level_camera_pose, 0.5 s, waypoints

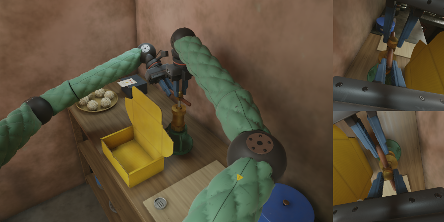R 68 533 845, 0 100 0, 87 0 50, 24. L 33 561 891, 52 50 -69, -80 0 -60, 13. Base. Camera 804, 2 59 80, 100 -3 0
R517633461500600500587500550024 L508640473552550431420500440013 B500500500

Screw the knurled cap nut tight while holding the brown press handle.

R517633461500600500586500550040 L508640473552550431420500440000
